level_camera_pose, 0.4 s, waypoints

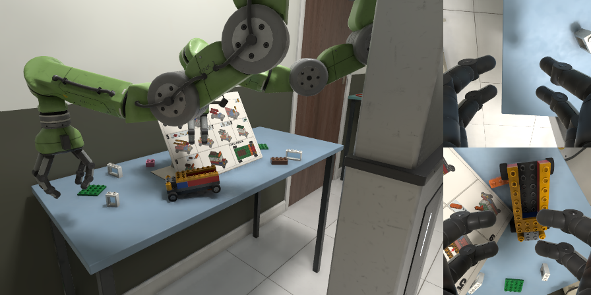R -72 254 826, -1 100 0, 10 0 -99, 37, tips 18 -27 130, 18 26 130, -18 26 130, -18 -28 130. L -371 300 621, 0 100 0, 69 0 73, 45, tips 19 31 147, 18 -30 147, -18 -31 147, -18 30 147. Base. Camera 413, 0 31 95, 100 0 0
R482563456499600500510500401037t500500500i500500500m500500500r500500500 L407575405500600500569500573045t500500500i500500500m500500500r500500500 B500500500

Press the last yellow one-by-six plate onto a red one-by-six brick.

R489552481500600500464500407040t500498500i500502500m500503500r500499500 L407575405500600500569500573046t500501500m500499500
